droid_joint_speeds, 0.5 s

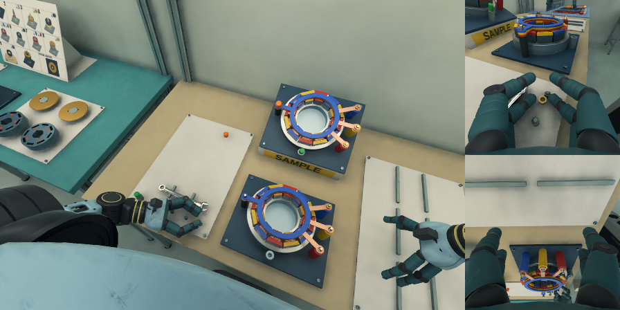R joints 81 85 -106 123 -92 60 35, 351 -290 987, 0 26 -97, -100 1 0, 112, tips 19 -66 132, 19 66 131, -19 66 131, -19 -66 131. L joints -48 54 -5 107 141 -44 -37, 256 197 917, 35 -87 -34, -93 -37 0, 18, tips 19 17 131, 19 -17 131, -19 -17 131, -19 17 131. Torso joints 843. Base. Camera 117 26 1531, 51 21 -83, 38 -93 0

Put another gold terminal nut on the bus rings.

[0.00, 0.00, 0.00, 0.00, 0.00, 0.00, 0.00, 0.00, 0.000, 0.000, 0.000, 0.000, 0.000, 0.000, 0.000, 0.000, 0.000, 0.000, 0.000, 0.000, 0.06, 0.01, -0.05, -0.04, -0.02, -0.04, 0.01, 0.84, 0.000, 0.000, 0.000, 0.000, 0.000, 0.000, 0.000, 0.000, 0.000, 0.000, 0.000, 0.000, 0.000, 0.000, 0.000, 0.000]
